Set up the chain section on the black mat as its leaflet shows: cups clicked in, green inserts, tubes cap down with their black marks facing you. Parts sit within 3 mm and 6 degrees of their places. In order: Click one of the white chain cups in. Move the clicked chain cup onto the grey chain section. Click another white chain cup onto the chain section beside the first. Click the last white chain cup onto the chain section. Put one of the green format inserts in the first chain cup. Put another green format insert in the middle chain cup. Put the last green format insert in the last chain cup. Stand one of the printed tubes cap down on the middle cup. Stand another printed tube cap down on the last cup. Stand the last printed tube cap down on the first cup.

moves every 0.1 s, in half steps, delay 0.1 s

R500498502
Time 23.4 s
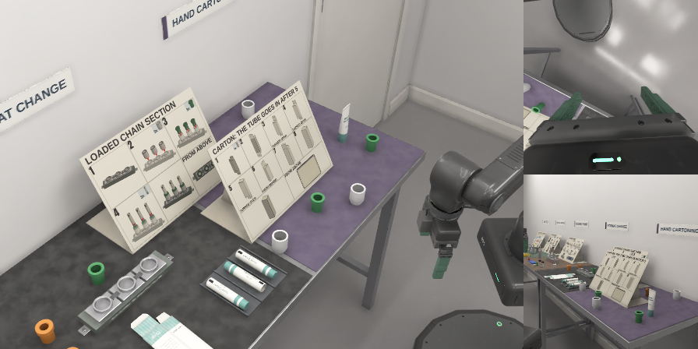C542 R599755471500600500502500400110e676665513

R497498513500502500500
R488500533500504502496
R477498558499506504500
R466496583499510506500
R463496596501512506500
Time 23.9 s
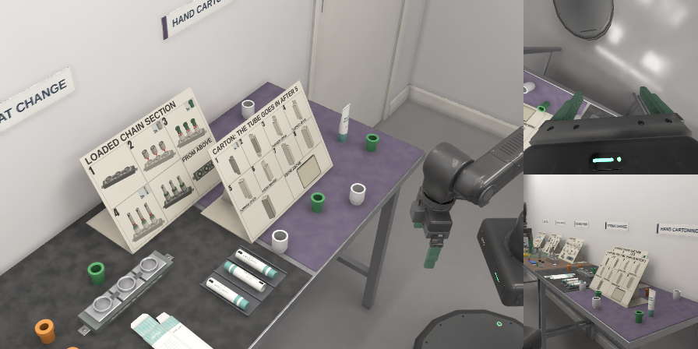C542 R596755478499600500500500400106e676665515

R463496596501512506496
R465496595501512506500
R470498600501512506500
R477500605502512508500
R483500604502512508495
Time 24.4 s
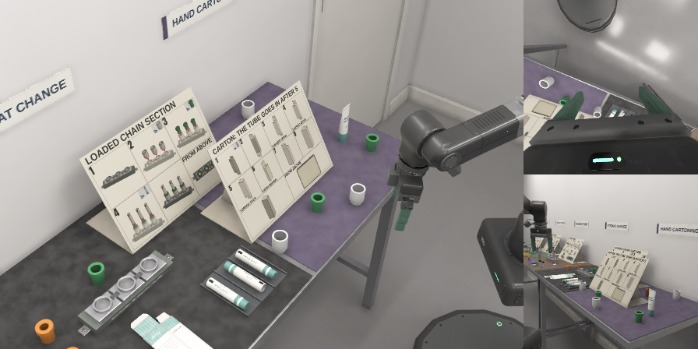C542 R586754506493600501487500401102e676665521

R489500602503512505500
R492500600503512505500
R498500600503512505500
R505498601501512506496
R509498602502512508500
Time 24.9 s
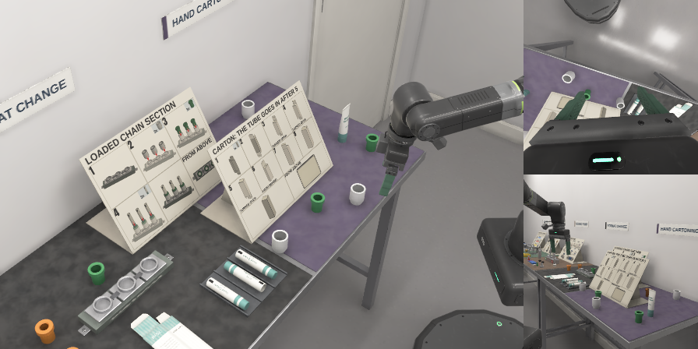C542 R583754534488599503476500403093e677664526

R513500601504512507497
R517502601503512505500
R520500598503512505500
R526500597503512505500
R532500595505512505496
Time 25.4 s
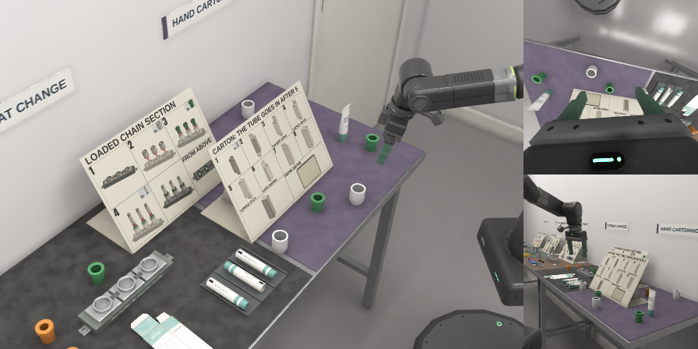C542 R587755561483598506466499406090e680664531

R536498595505512505500
R542498593503512505497
R546498593503512505500
R548498592503512505500
R540498573503510504500
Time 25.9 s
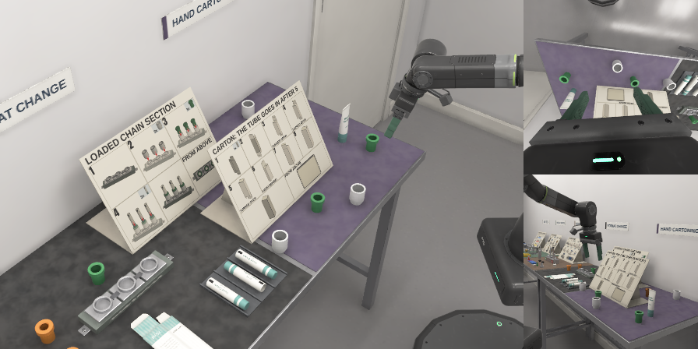C542 R598754587479597510456499410083e683663534

R526500548502506502500
R513500522502504502500
R504500507
R500498500502500500500
R500500498
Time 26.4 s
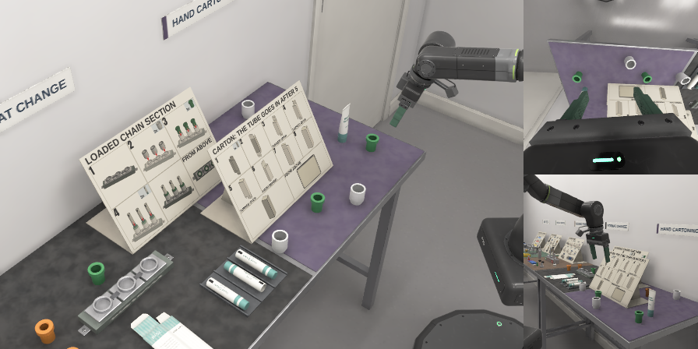C542 R603754596477597512452500412083e684663535

hold
E492502
E470509
E439518
E405527
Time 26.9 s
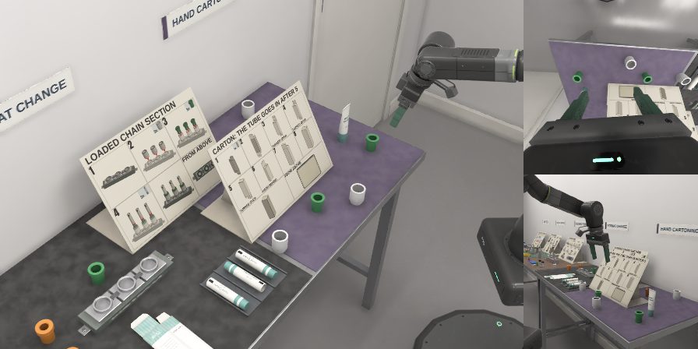C542 R603755596477597512452500412083e684663535

E377535
E358540
E350543
R502498499 E354542
E369537
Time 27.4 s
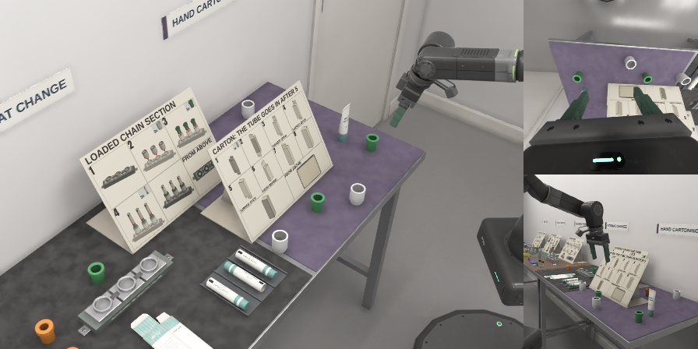C542 R603755596477597512452500412083e684663535

E395530
E429520
hold
hold
hold
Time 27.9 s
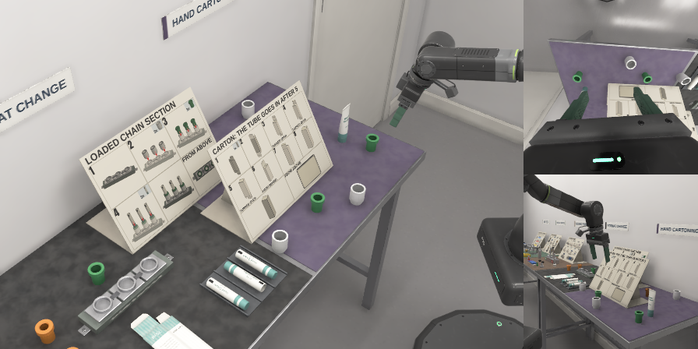C542 R603754596477597512452500412083e684663535

hold
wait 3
E508497
E529490
E561479
E594467
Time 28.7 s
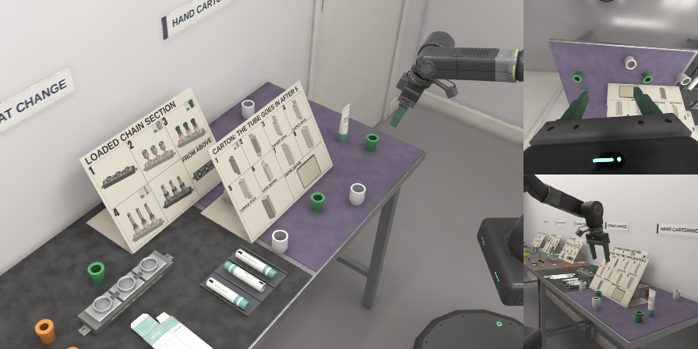C542 R603754596477597512452500412083e684663535

E621457
E636452
E637452
E624457
E598466
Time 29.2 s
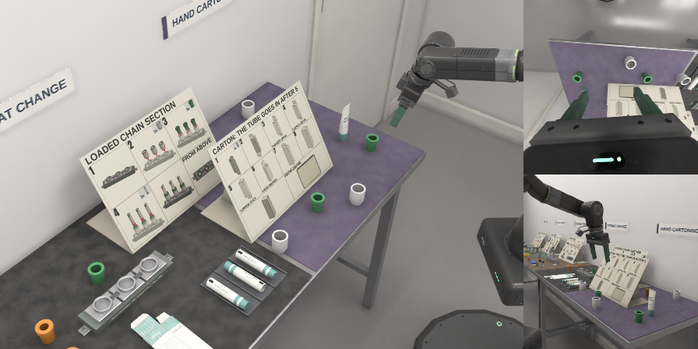C542 R603754596477597512452500412083e684663535

E563478
hold
hold
hold
hold
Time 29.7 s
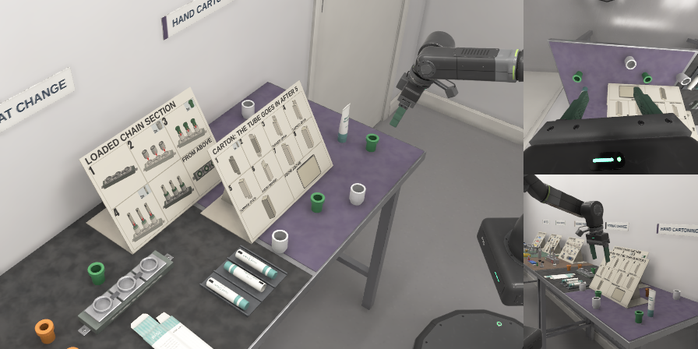C542 R603754596477597512452500412083e684663535

hold
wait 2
B499497501
B497491504
B495483507
B492476509
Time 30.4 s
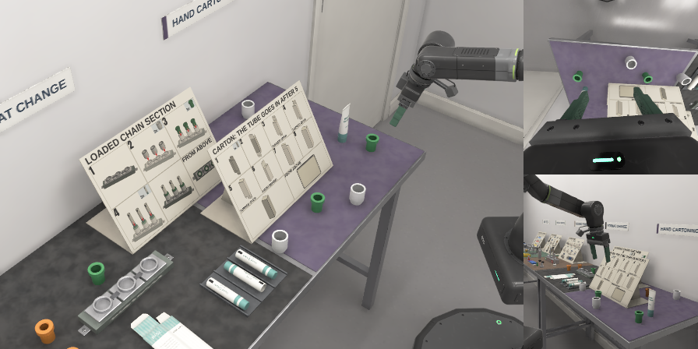C542 R603754597477597513453500412083e684663537

B490469512
B487462515
B486455518
B484449520
B483445522
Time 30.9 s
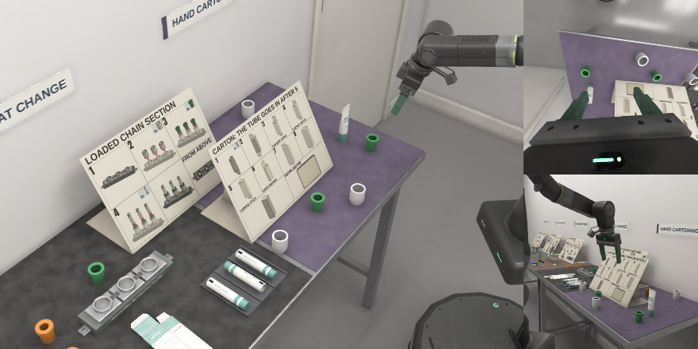C542 R605754609477597511457500410083e689663554

B481441524
B481437525
B480434526
B479432527
B479431527
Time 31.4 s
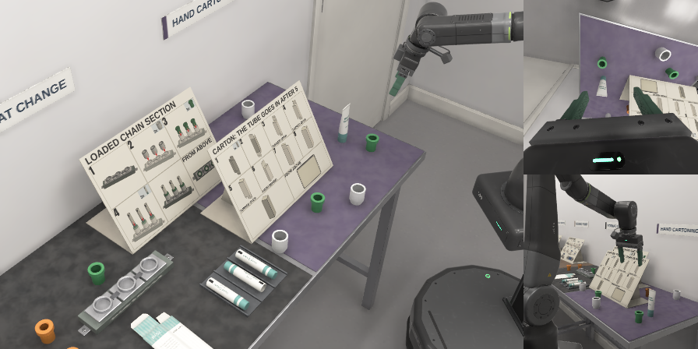C542 R607754633476597509465500406083e695663584

B479432527
B479433527
B479434527
B480436525
B481439524
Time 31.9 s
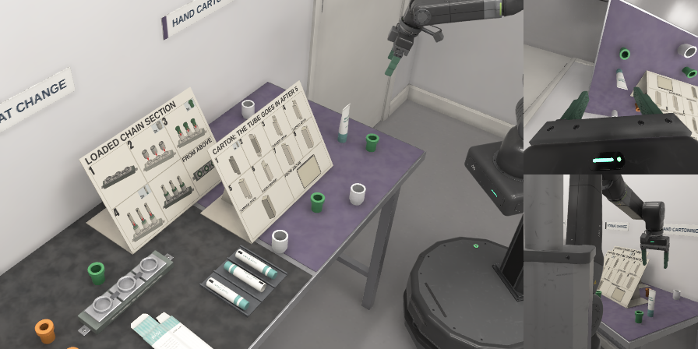C542 R606754662475597506476500403083e699663620

B483444522
B484449520
B486454518
B488460516
B489467513
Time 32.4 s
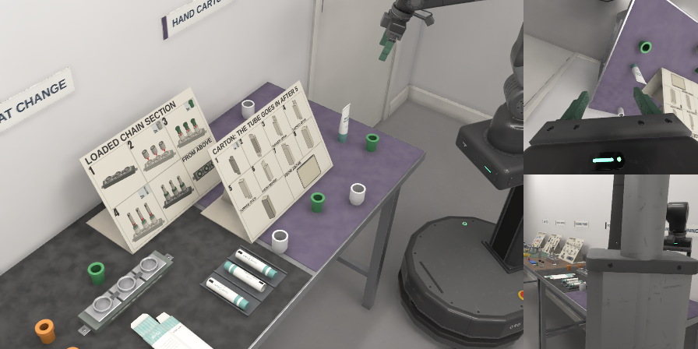C542 R604754680475597504483500401083e700663648

B491474511
B494482508
B497490504
hold
hold
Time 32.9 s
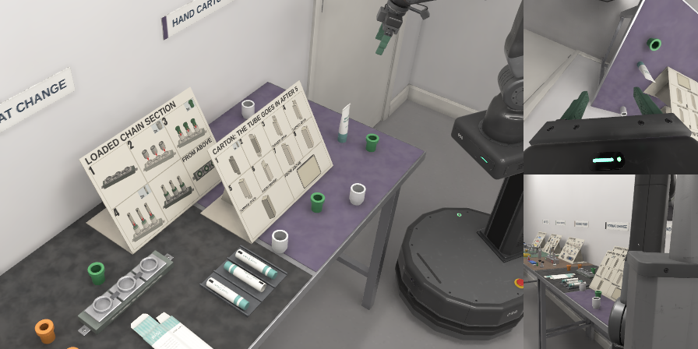C542 R602754689474597503486500401083e699663661

hold
hold
R480506497500500502500
R456512495500498504500
R428520495500498506500
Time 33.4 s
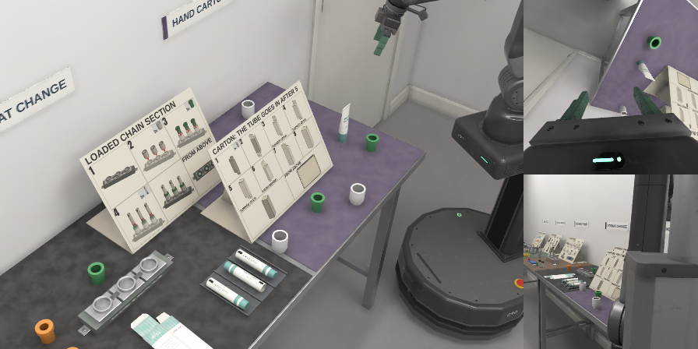C542 R599755688473596504487500401083e698663661

R409524494500498508497
R399526492500498508497
R397524492502496508500
R397524494503496510500
R398524496501498510500
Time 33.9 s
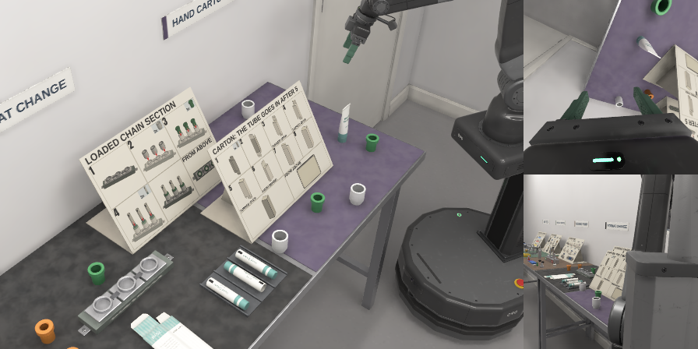C542 R574762687468595504489500401080e677668662

R398524496501498510500
R399526494500496508500
R403532494500496508500
R408542496501498510500
R414550499500498508497
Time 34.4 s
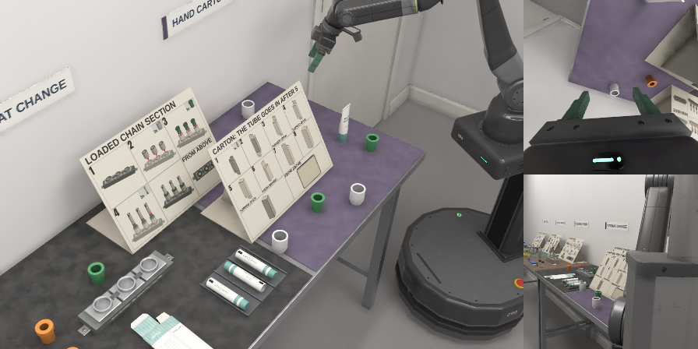C542 R546771686461592503492500400080e654680663

R416556503500498506500
R418558505500498506500
R420560505500498508496
R422562505500498508500
R422562505500498506500
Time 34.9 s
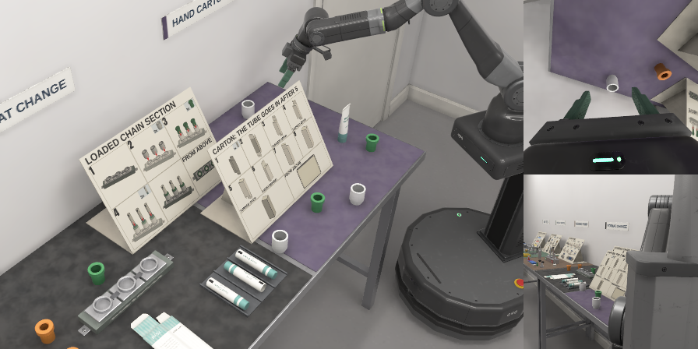C542 R525785687457590503493500400076e634696664

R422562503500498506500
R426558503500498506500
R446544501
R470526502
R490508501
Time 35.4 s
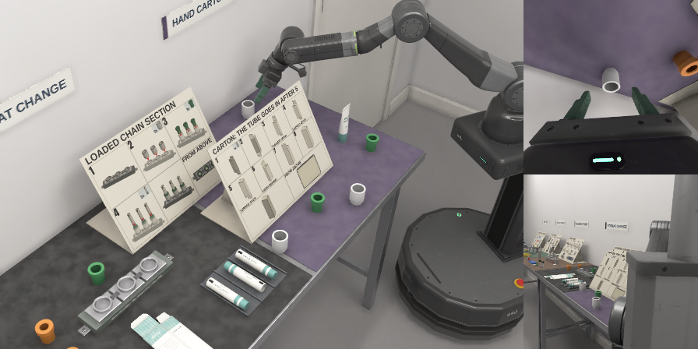C542 R506801688454589502495500400076e618718665

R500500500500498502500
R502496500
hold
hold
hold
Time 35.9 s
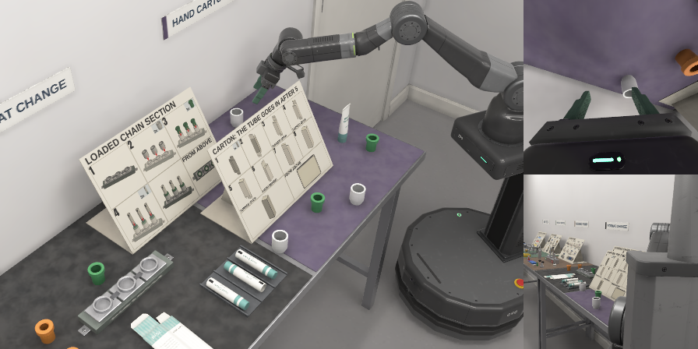C542 R504803688453588502496500400076e617720665

hold
hold
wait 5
R493498488500494504500
R483498477500488508500
R472498466499482512500
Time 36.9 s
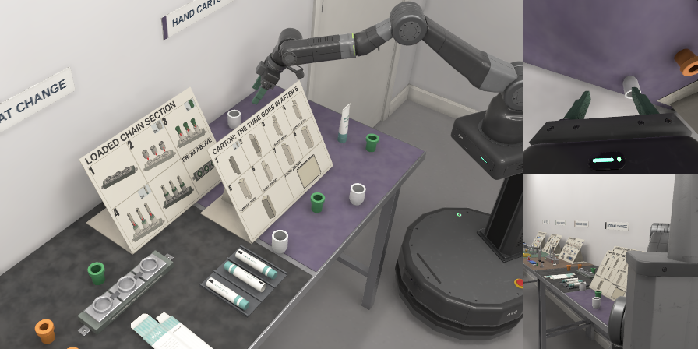C542 R503803687452587500499500400076e617721665

R465500458499476516500
R463506456499476516500
R465510460499480514500
R472520472499486510500
R477526483
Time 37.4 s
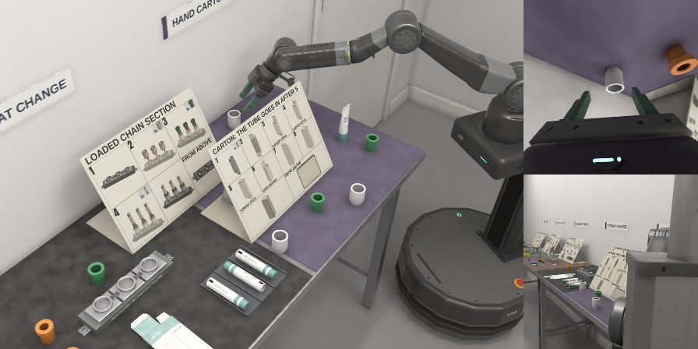C542 R493805676442581490518500402076e614727663

R479532491500498502500
R482536493
R484538495
R484536495
R488526497
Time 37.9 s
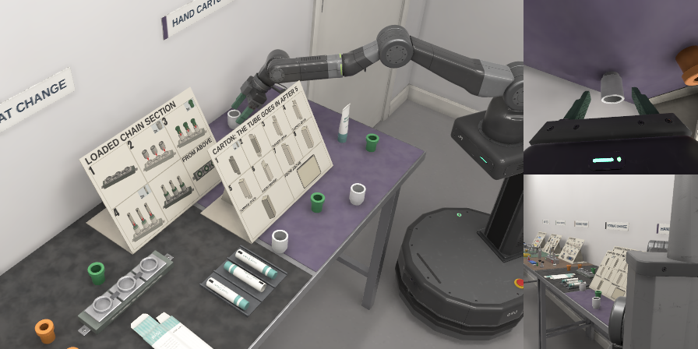C542 R487815675441580489520500402076e609739663

R494514498
R500502498
R502500498
hold
hold
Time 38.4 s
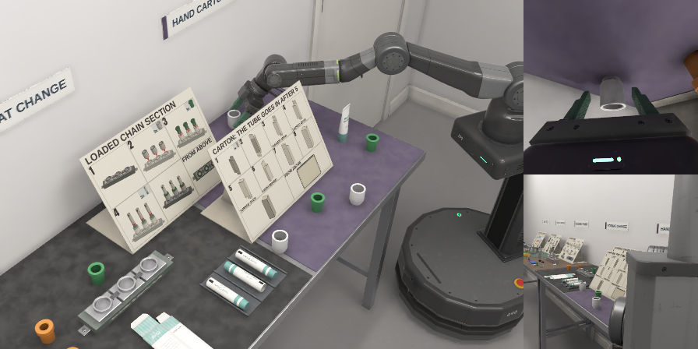C542 R485818674441580489520500402076e608744662

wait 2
R504494500
R506494500
hold
R504498498
hold
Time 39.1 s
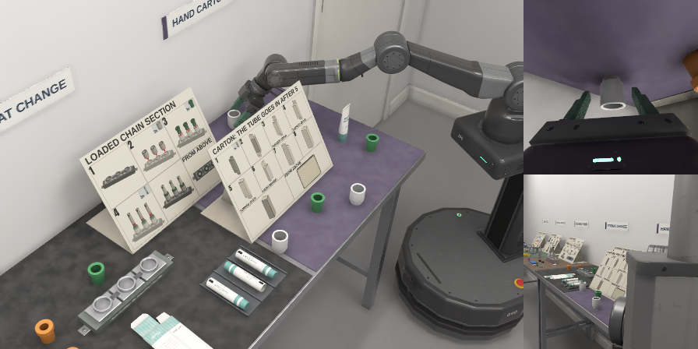C542 R486818674441580489520500402076e608744662

hold
R504496500500500500460
R504496500500500500460
R502498500500500502460
R502498498500500502460
R502498498500500500460
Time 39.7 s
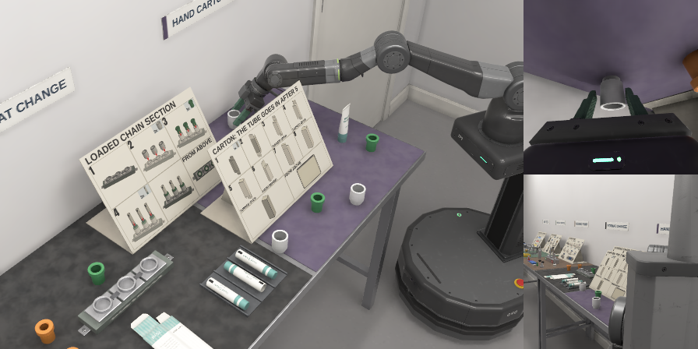C542 R486818674441580489520500402053e608743662

R504496498500500500490
R504496500500500500490
R502496500500500500490
R502498500
hold
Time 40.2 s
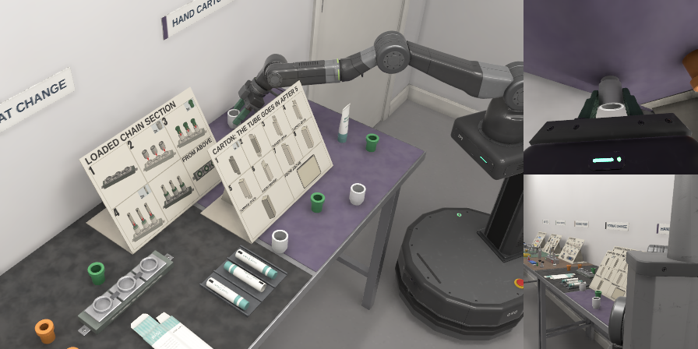C542 R486818674441580488519500402043e608743662

hold
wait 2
R508476500
R514452499
R522426503
R530416504
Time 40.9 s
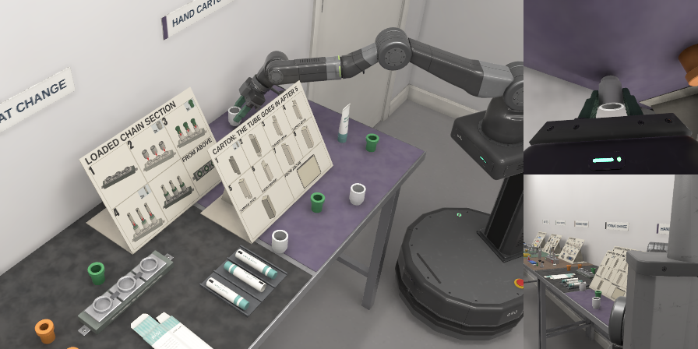C542 R487813674441580488519500402043e609739662

R543414507500502500500
R555424509500504500500
R569436512500504500500
R579444515500506500500
R587448517500506498500
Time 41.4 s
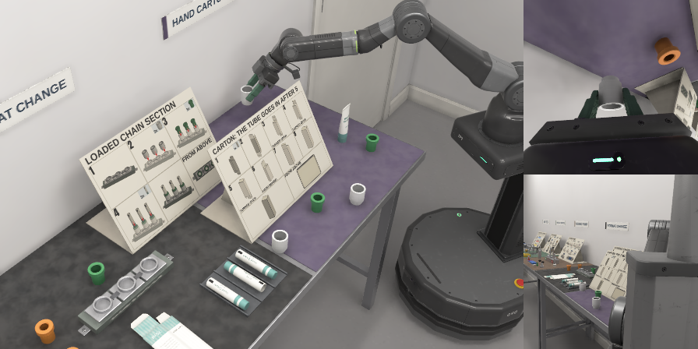C542 R497795676440580490518500402043e620715663

R591448514500506498500
R593452514500506500500
R593454516500508500500
R593454516500508498500
R591454514500506498500
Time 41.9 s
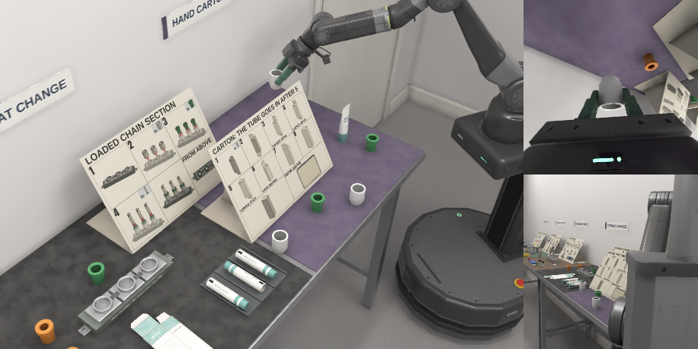C542 R523780681440579493511500401043e639692664

R591456514500506500500
R591456516500508500500
R593456514502508498500
R593458512502508498500
R595464512500510500500
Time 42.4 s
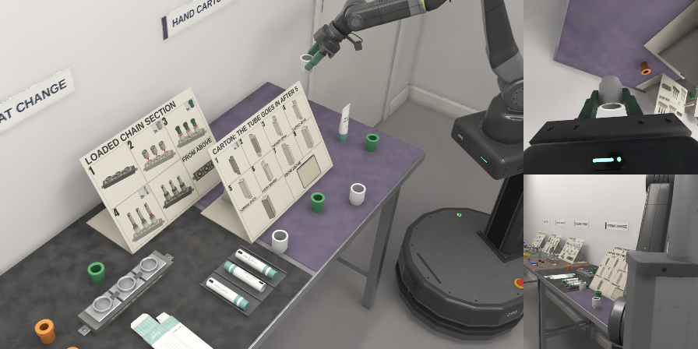C542 R547769686440580498504500400043e660676664

R595468514500512500500
R597472514500512500500
R599474512500512500500
R599476512500512498500
R599476512500512498500
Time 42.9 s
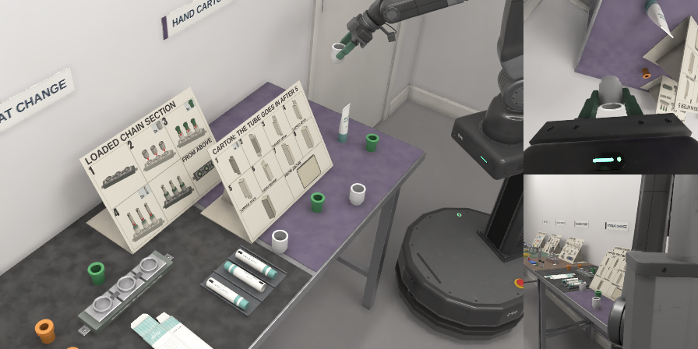C542 R573761689439579504494500400043e684666662

R599476512500512500500
R595476510500510500500
R571480508500508500500
R542488503
R518494501500502498500
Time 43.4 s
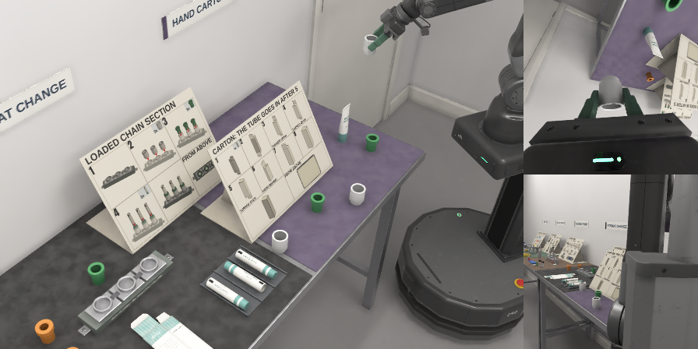C542 R597755692440579509484500401043e708663660

hold
hold
hold
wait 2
R500500498
R498502498
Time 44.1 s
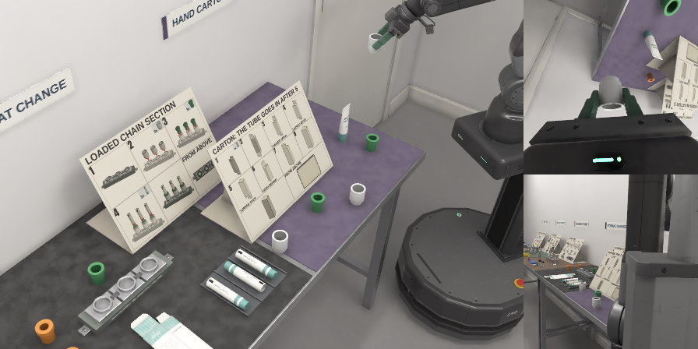C542 R600754693441580510483500401043e711662659

hold
hold
hold
B500501500
B504506500
B512516500
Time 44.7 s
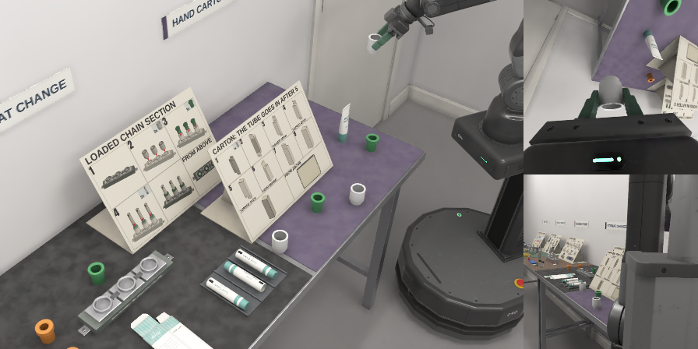C542 R599754692441580510483500401043e710662659

B520528500
B527538500
B531545499
B534549499
B535550500
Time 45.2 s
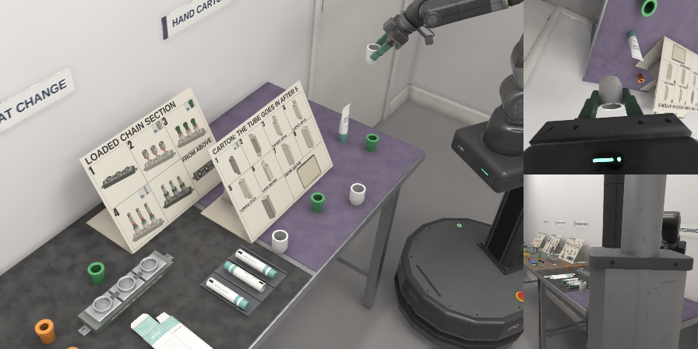C542 R596754677441580510484500401043e706662641

B534547500
B530542500
B524534500
B517524500
B508513499
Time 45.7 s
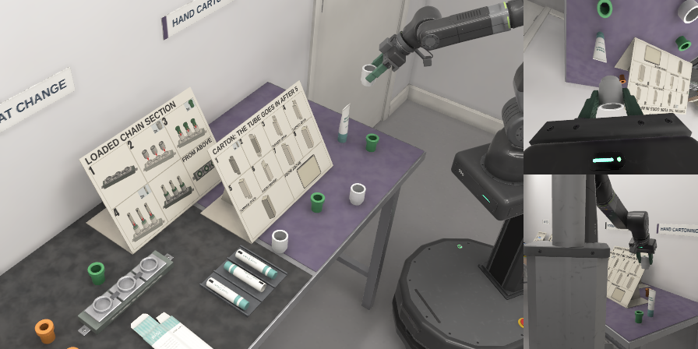C542 R589754647441580510483500401043e699662612

B503504500
B505502500
B511505500
B517510500
B522513500
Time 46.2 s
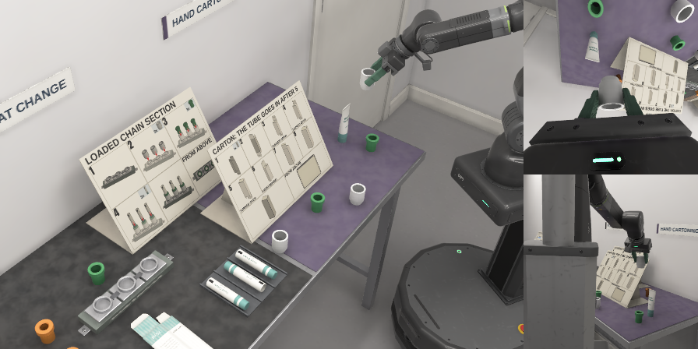C542 R586754640441580510483499401043e697662607

B526516499
B531518499
B536521500
B541523500
B545526499
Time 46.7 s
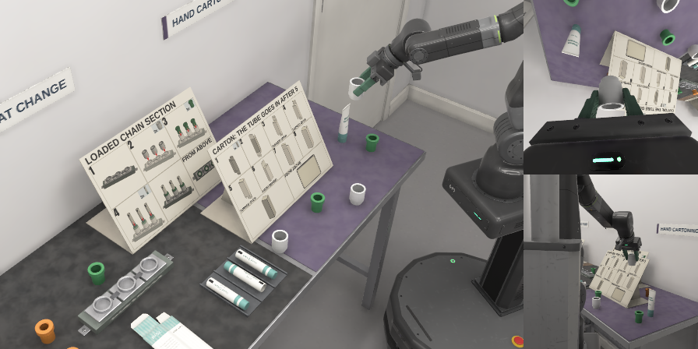C542 R576754626441580510483500401043e686662593

B549528499
B552530499
B555531500
B557533500
B559534499
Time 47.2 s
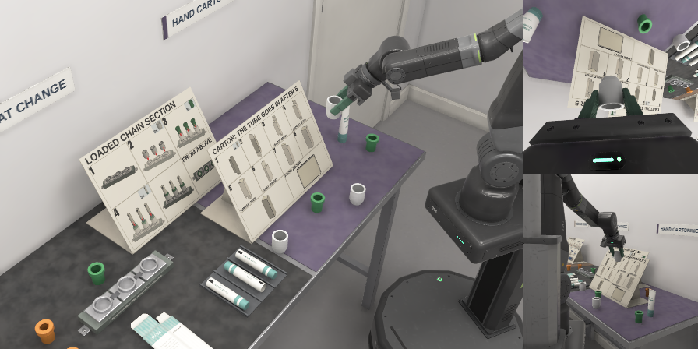C542 R556754602441580510483500401043e667662569

B561536499
B563536499
B564537499
B564537499
B564537499
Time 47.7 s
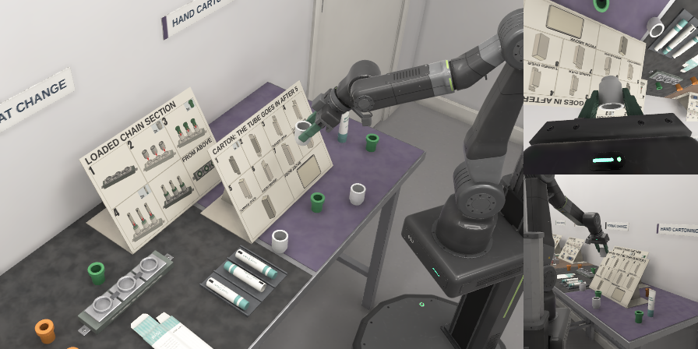C542 R533754572441580510483500402043e643662538

B564536499
B563536499
B561535500
B559534500
B557533499
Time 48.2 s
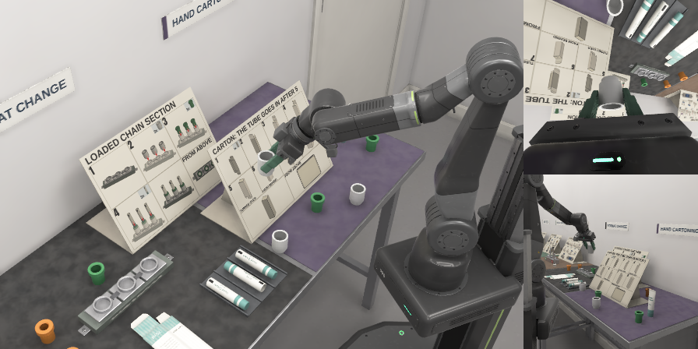C542 R508754542441580510482500402043e619662508

B554531499
B551529499
B547527500
B543526500
B539523499
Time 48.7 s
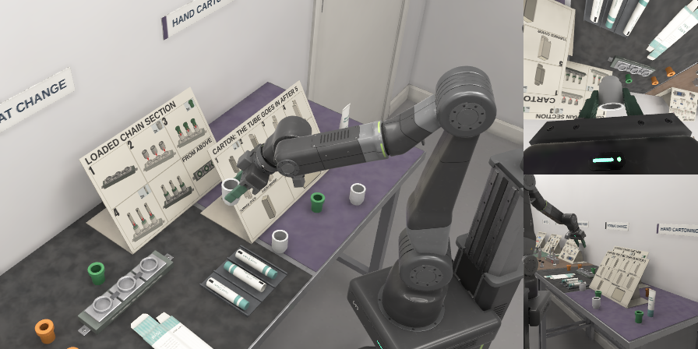C542 R487754516441580511482500402043e598662482

B535520499
B531517500
B525515500
B520512500
B515508500
